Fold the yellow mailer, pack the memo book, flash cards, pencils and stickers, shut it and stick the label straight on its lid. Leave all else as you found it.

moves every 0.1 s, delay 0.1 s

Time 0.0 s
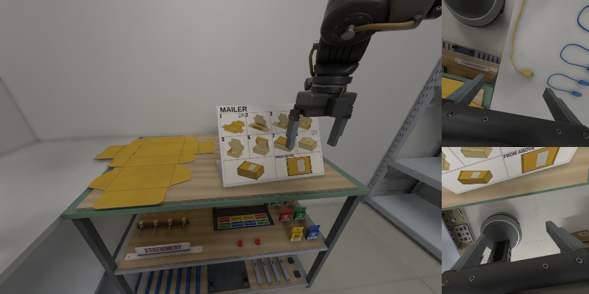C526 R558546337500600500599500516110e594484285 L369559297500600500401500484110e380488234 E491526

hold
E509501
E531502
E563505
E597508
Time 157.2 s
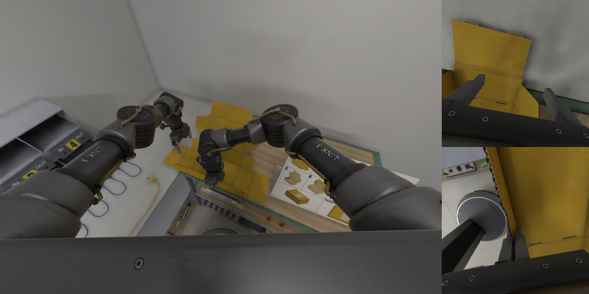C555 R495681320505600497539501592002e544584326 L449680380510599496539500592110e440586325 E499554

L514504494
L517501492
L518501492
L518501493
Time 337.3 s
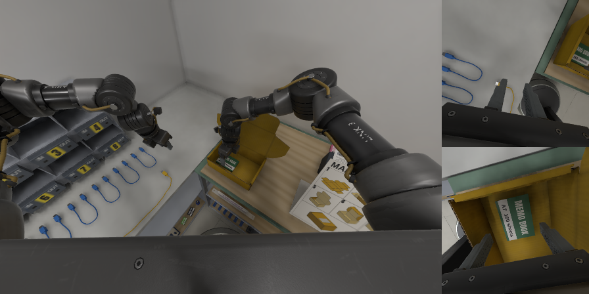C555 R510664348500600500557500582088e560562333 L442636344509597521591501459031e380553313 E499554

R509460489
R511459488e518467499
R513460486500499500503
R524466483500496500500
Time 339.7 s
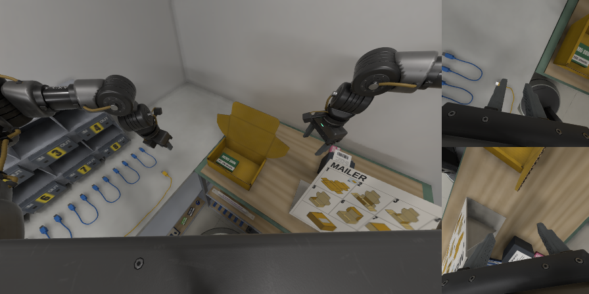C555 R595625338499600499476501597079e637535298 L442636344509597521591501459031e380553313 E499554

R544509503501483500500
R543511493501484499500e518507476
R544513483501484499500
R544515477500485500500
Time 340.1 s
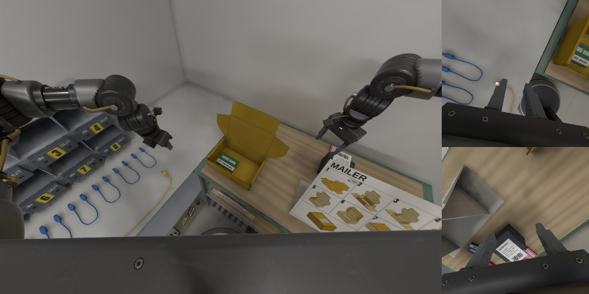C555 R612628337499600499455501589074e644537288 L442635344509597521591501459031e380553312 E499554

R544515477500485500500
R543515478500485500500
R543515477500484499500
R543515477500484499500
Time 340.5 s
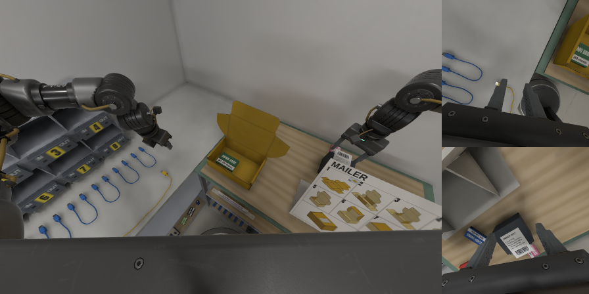C555 R629634329499600499437500578074e652543276 L442635344509597521591501459031e380552313 E499554

R542515477500484499500
R543514477500485500500
R543516477500485500500
R541521478500485500500
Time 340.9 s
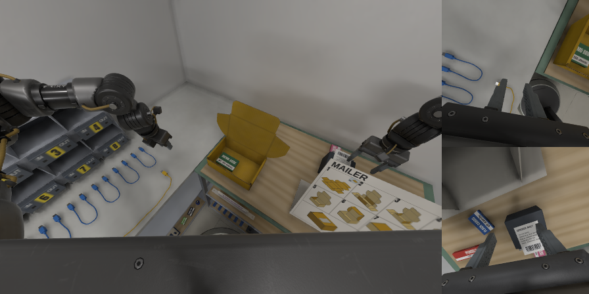C555 R646639320500600499422500563074e657549264 L442635344509597521591501459031e380552313 E499554

R538526477500485499500
R536528476500485499500
R536529475500484500500
R536528475501484500500
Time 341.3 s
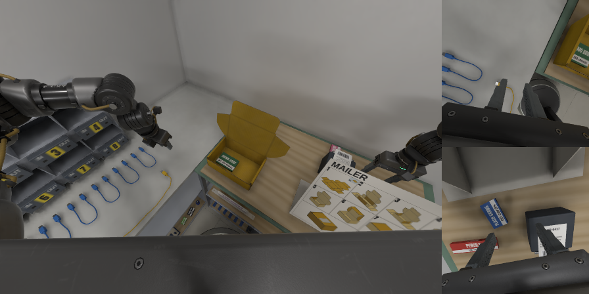C555 R661650311500600499411501545074e659554256 L442635344509597521591501459031e380552313 E499554

R533526476501486500500
R521517484500491499500
R509506494
hold
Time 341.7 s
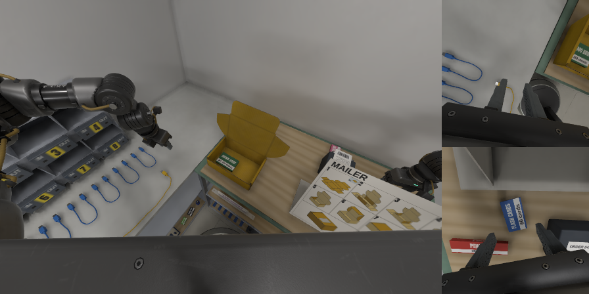C554 R672658303500600499405500530074e659557253 L442635344509597521591501459031e380552313 E499554

hold
R499502500
R498513500501500500500
R497525499501500500503
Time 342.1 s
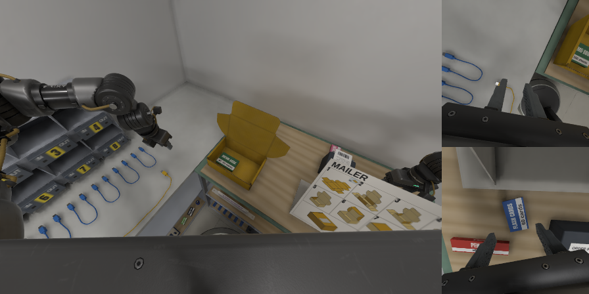C555 R672659303501600499405501530074e660557253 L442635344509597521591501459031e380552313 E499554

R497532499e497507513
R497533500
R497532499501500500495e496515512
R498529499
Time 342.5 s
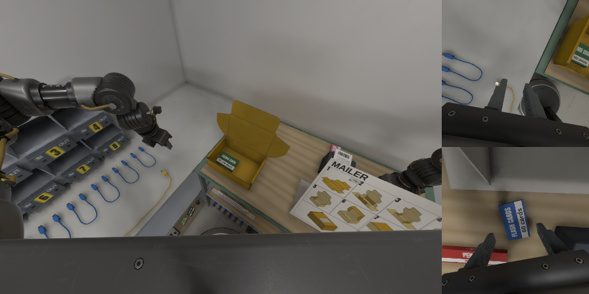C555 R671670303501600499405501530077e658559259 L442634344509597521591501459031e380552312 E499554

R499520497
hold
R499501500
hold
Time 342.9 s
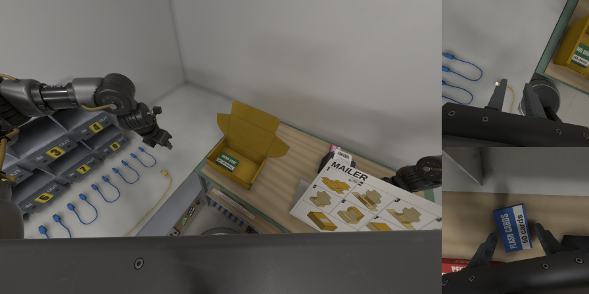C555 R670678303501600500405501530071e658563261 L442635344509597521591501459031e380552313 E499554

hold
hold
hold
R501501500
R501502500
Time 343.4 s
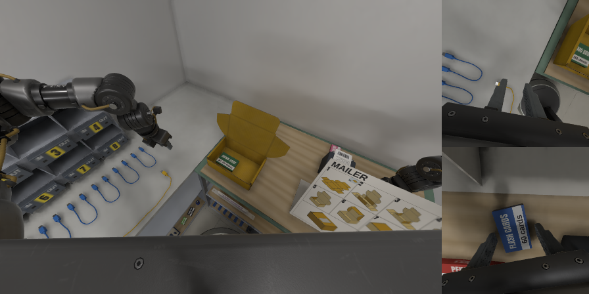C555 R670678303501600500405501530071e658563261 L442635344509597521591501459031e380552313 E499554

R501504500
R501506499
R502506499499500501500
R502506498e499506501
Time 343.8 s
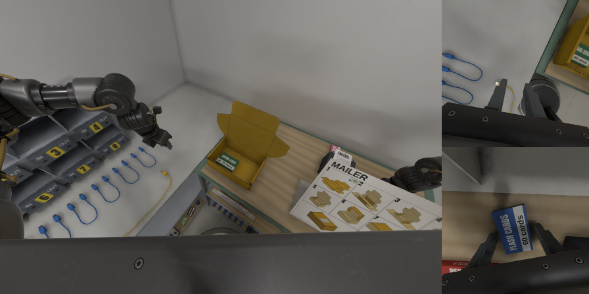C555 R671680302500600500405500530071e657564262 L442635344509597521591501459031e380552313 E499554

R501504499
hold
hold
hold
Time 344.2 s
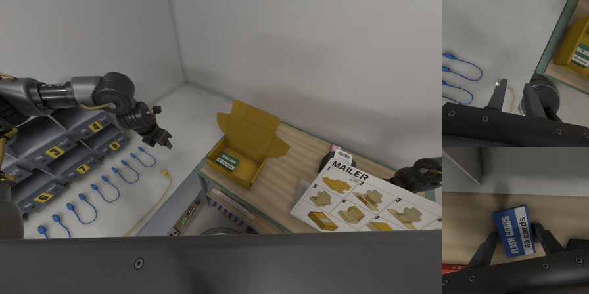C555 R671680302500600499405500530071e657564262 L442634344509597521591501459031e380552313 E499554

R500500500
R500500500500500500495
hold
R500500500500500500495
R500500500500500500495
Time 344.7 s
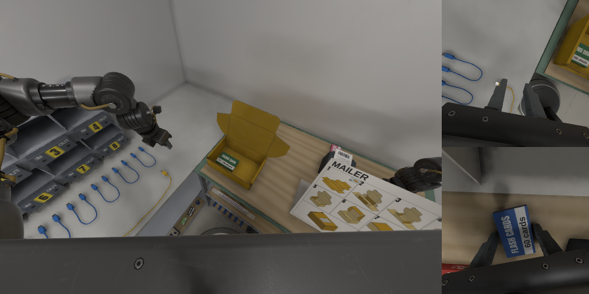C555 R671680302500600499405500530066e657564262 L442634344509597521591501459031e380552313 E499554

hold
R500500500500500500495
hold
R500500500500500500495
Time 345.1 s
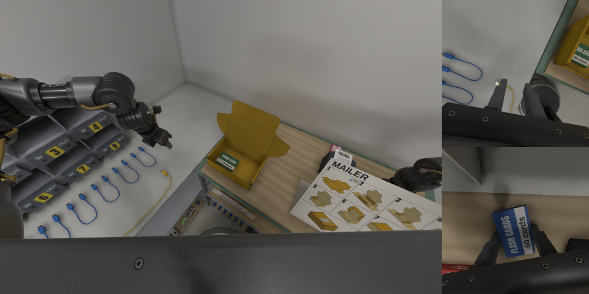C555 R671680302500600499405500530057e657564262 L442634344509597521591501459031e380552313 E499554

hold
R500500500500500500495
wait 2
R500485501
R501470502
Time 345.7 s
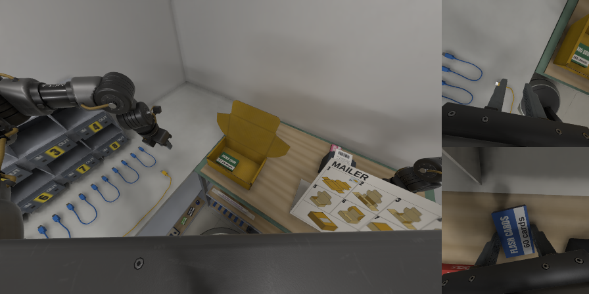C555 R671679302500600499405500530054e657564262 L442634344509597521591501459031e380552312 E499554

R502460503501500499500
R502461502
R502462502
R499464504499501500500
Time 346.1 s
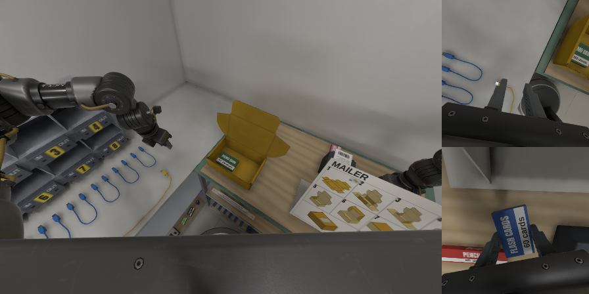C554 R672664304501600500405501530054e659559254 L442634344509597521591501459031e380552313 E499554

R488467511499506500500
R474469519500511500500
R464471523500515500500
R460470525500516500500
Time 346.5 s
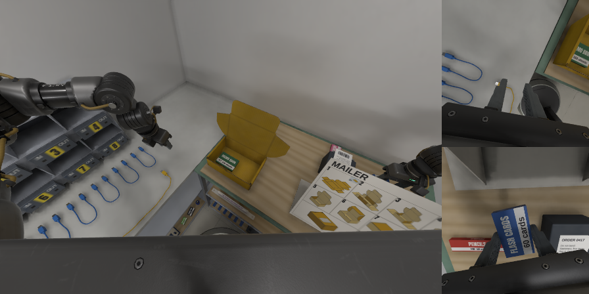C555 R664651309501600500409501542054e659557253 L442634344509597521591501459031e380552313 E499554

R461470525499516501500
R462471526499515501500
R460477524500515501500
R457482522500515500500
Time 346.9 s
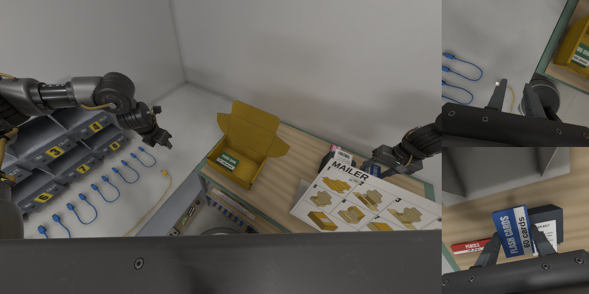C555 R649640319500600500420501560054e658555262 L442634344509597521591501459031e380552313 E499554

R456485521500516500500e491489529
R456484521500516500500
R456484523500515501500e486477534
R456485523500515501500e483474536
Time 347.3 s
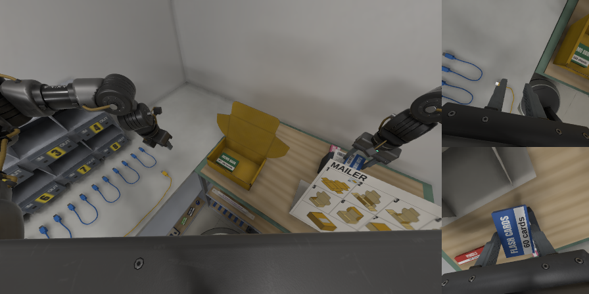C555 R632636327501600500434501575054e654551274 L442636344509597521591501459031e380553313 E499554

R457483523500515500500e480470537
R458483521499516500500
R457483521500516500500
R457484520500516500500e475479533
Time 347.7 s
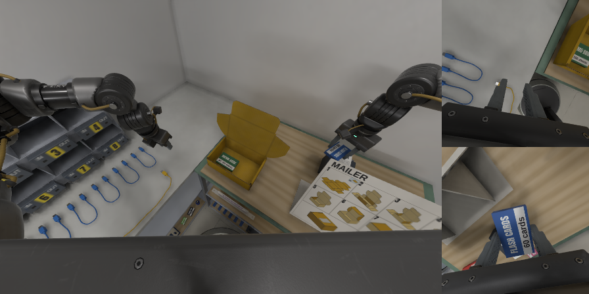C555 R615629336501600499452501588054e646542288 L442635344509597521591501459031e380552313 E499554

R460487512500515500500
R464488503500516500500
R465489496500516501500
R466489495500516501500e486489514
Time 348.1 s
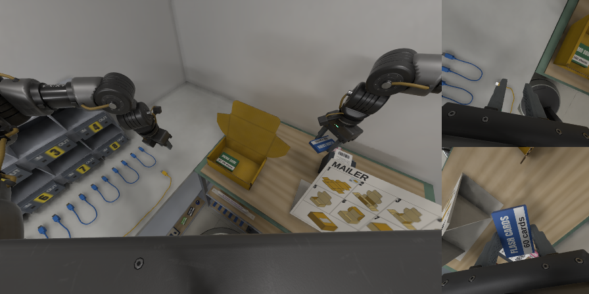C555 R601624338501600500471501596054e639535296 L442635344509597521591501459031e380552312 E499554

R466490496500516501500e482483515
R466491497500516500500
R464491496500516500500e480486516
R463490494500516500500
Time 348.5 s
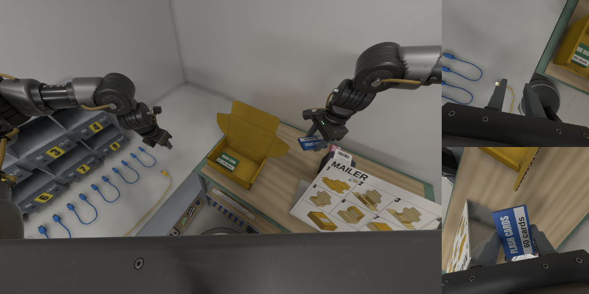C555 R587620337501600500493500600054e631530302 L442635344509597521591501459031e380552313 E499554

R462495488500517501500
R460501481500518501500
R458505477499519501500
R457504476499519500500e471496522
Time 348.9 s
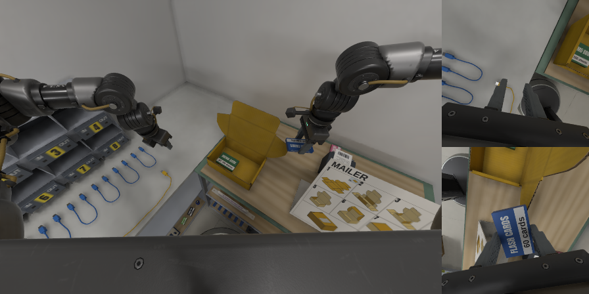C555 R571620330500600500516500599054e623528309 L442635344509597521591501459031e380552313 E499554

R456504475499519500500
R457505478500518500500
R461512489500515501500
R465519503500511501500
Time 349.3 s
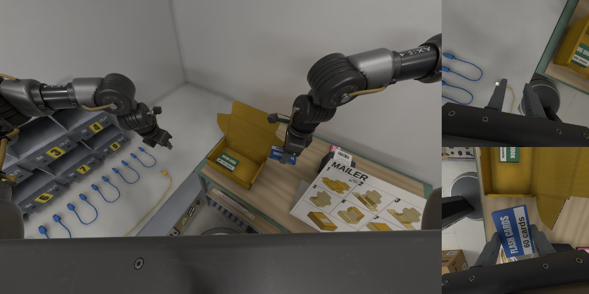C555 R555623322500600500539500592054e610528319 L442635344509597521591501459031e380552313 E499554

R468524511500508500500e465515522
R468525513500507500500
R467524513500507500500
R467523513500507501500
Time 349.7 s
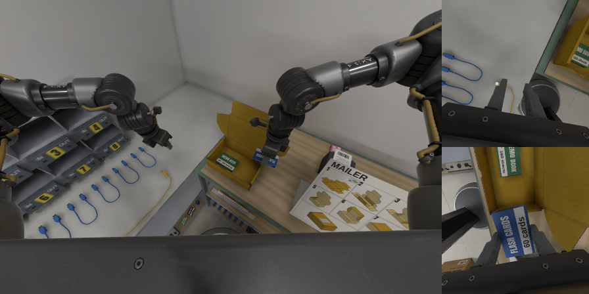C555 R542632327500600499549501587054e596535326 L442635344509597521591501459031e380552312 E499554

R468523513501507500500
R470526513501507500500
R480531510
R491537508
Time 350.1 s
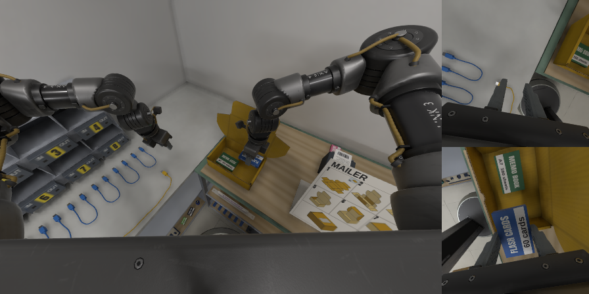C555 R531643332500600499556500583054e584544331 L442635344509597521591501459031e380552313 E499554

R499541506
R502540506
R503526504
R501510501
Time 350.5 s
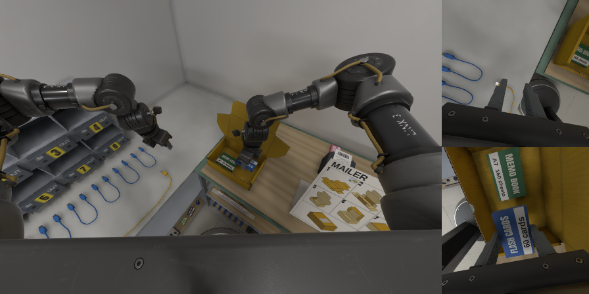C555 R530657334500600499556501583054e582556332 L442635344509597521591501459031e380552312 E499554

hold
R500499499
hold
R501504500
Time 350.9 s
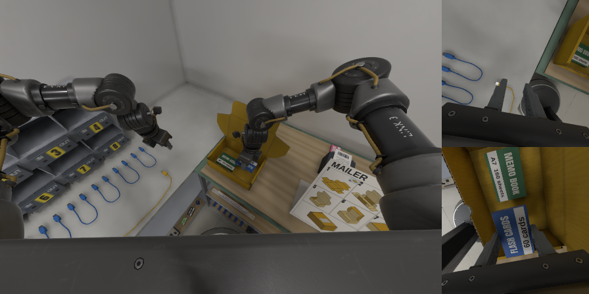C555 R531657334500600500556500583054e583556332 L442635344509597521591501459031e380552313 E499554

R502513499500501500500
R503520498
R503522499
R501522500500500501500
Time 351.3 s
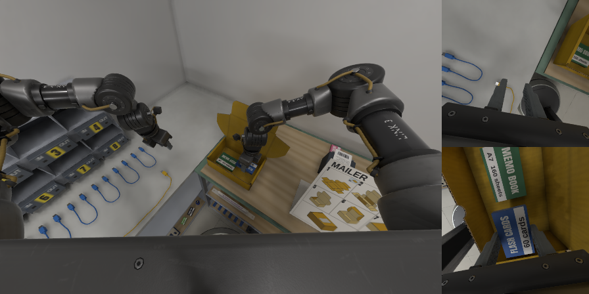C555 R532664334500600499557500582054e582561332 L442635344509597521591501459031e380552313 E499554

R500524500
R499526500
R499527499
R499521499
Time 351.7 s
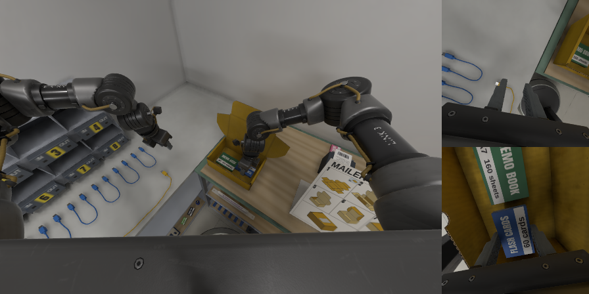C555 R531674334499600499557501582054e581569331 L442635344509597521591501459031e380552313 E499554

R500512500
R500503500
hold
hold
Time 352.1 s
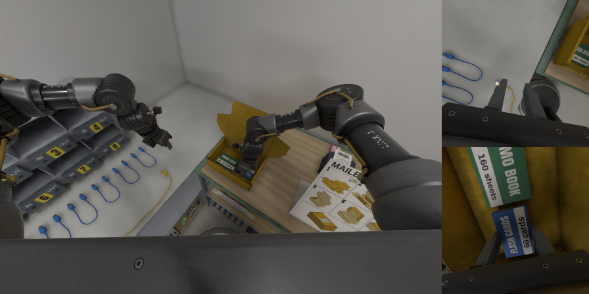C555 R531677334499600499557501582054e581572331 L442635344509597521591501459031e380552313 E499554

hold
R500501500
R500503501
R500504501
R500504501
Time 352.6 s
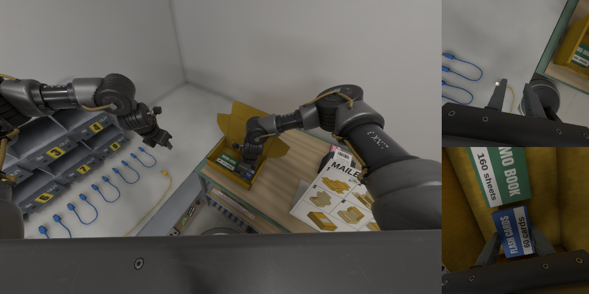C555 R531678334499600499557501582054e581572331 L442635344509597521591501459031e380552313 E499554

R501504501
R501504501e497500501
R500504501501500500500
R499504501
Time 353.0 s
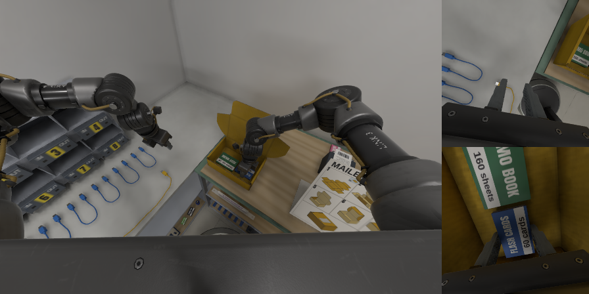C555 R531679334499600500557501582054e580572331 L442635344509597521591501459031e380552313 E499554

R500504501
R501504501
hold
R500500500
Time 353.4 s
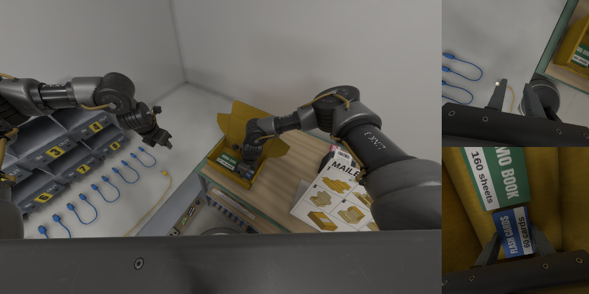C554 R531680335499600500557500583054e580573331 L442634344509597521591501459031e380552313 E499554

hold
hold
hold
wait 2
R500500500500500500518
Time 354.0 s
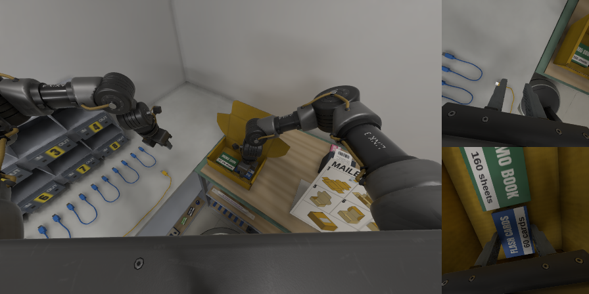C555 R531680335499600500557500583054e580573331 L442634344509597521591501459031e380552313 E499554

hold
hold
hold
hold
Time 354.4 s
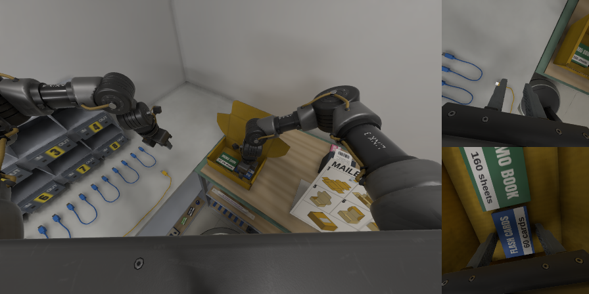C555 R531680335499600500556500583072e580573331 L442634344509597521591501459031e380552313 E499554

hold
R501480499
R502460498
R501448499
R499448498499500499500e503460503
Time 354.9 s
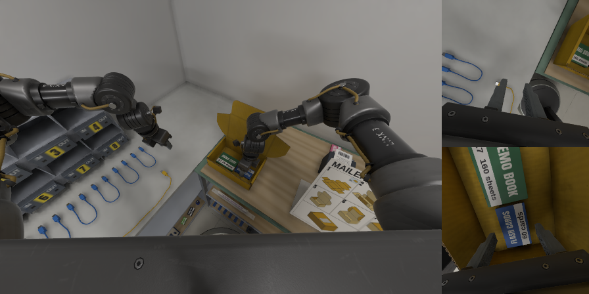C555 R532668334499600501557500582072e583565331 L442635344509597521591501459031e380552312 E499554

R498447498
R498448498
R498453497
R496456497
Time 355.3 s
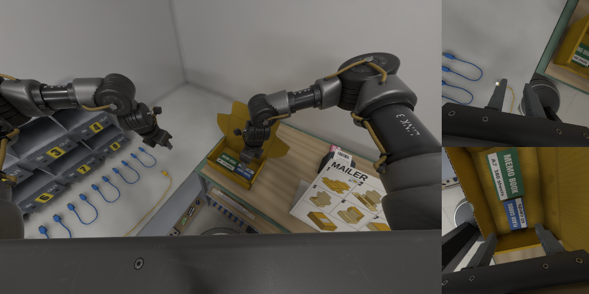C555 R531648334500600500557500582072e584550332 L442635344509597521591501459031e380552313 E499554

R494459495e498467497
R494461496
R496474497
R498488499
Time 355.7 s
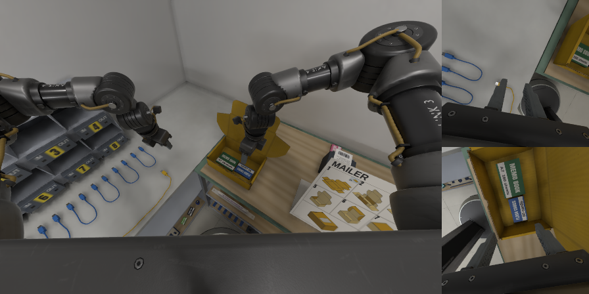C555 R529633332500600500556500583072e584538330 L442634344509597521591501459031e380552313 E499554

hold
hold
hold
hold
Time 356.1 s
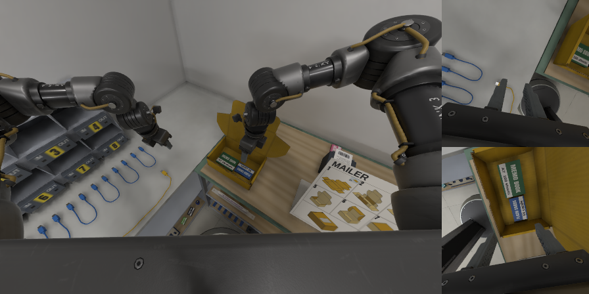C555 R529633332500600500557500582072e584538330 L442634344509597521591501459031e380552312 E499554

R518491492499500499500
R537483485498500497500e530482489
R549478480497500496500e536469483
R550478479497500496500
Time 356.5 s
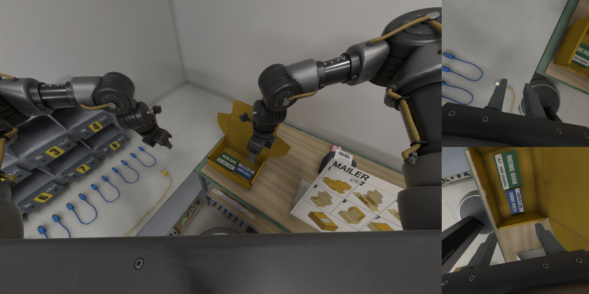C555 R540628328503600498557500582072e593532327 L442634344509597521591500459031e380552312 E499554

R549478481497500496500e537474479
R549480485497501496500
R547485499497501496500
R545491512496500495500e526492484
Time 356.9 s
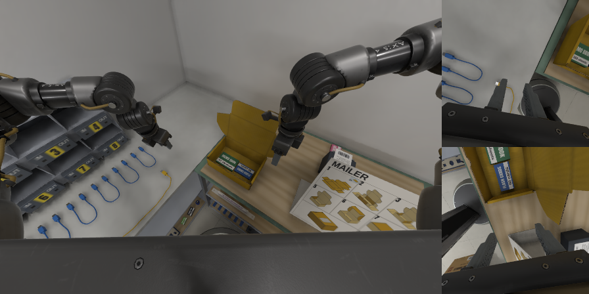C554 R559620323508600494557500582072e608525319 L442634344509597521591500459031e380552313 E499554

R543494522496500495500e514487487
R542496525497500495500
R542497526497500495500e510492491
R543498523497500495500
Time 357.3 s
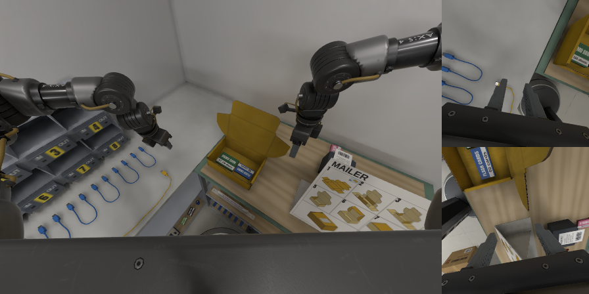C555 R575619331514598489557501582072e613521314 L442634344509597521591501459031e380552313 E499554

R545502517498500496500
R547507509498500497500
R547511505498500497500
R547511504498500496500e516507491
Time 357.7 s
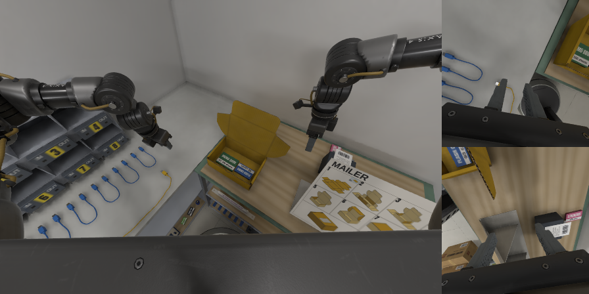C555 R593621337518597486557502582072e619524310 L442634344509597521591501459031e380552313 E499554

R545511504
R545512503499500497500
R545514495
R548516487
